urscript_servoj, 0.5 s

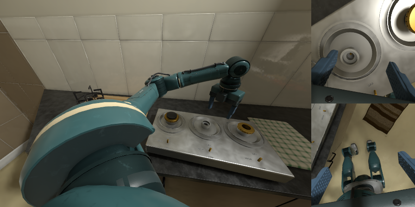R joints 140 21 -97 71 -48 114 -123, 403 -107 479, 0 0 -100, 0 -100 0, 110. L joints 82 45 -65 88 80 -105 44, 529 263 190, 9 0 -100, 8 -100 0, 80. Torso joints 411. Base. Head 60 34. Camera 73 77 497, 41 72 -56, 87 -50 0
servoj([2.4428, 0.3698, -1.6971, 1.2434, -0.8312, 1.9960, -2.1547]) # right
rq_move(0) # right
servoj([1.4311, 0.7829, -1.1381, 1.5402, 1.3895, -1.8297, 0.7735]) # left
rq_move(69) # left
set_torso([0.411])
set_base([0.000, 0.000, 0.0000])
set_head([1.0508, 0.5991])

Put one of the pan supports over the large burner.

servoj([2.4428, 0.3694, -1.6974, 1.2424, -0.8317, 1.9960, -2.1549]) # right
servoj([1.3586, 1.1423, -1.0315, 1.8082, 1.5198, -1.8736, 0.9418]) # left
set_base([0.000, 0.000, -0.0001])
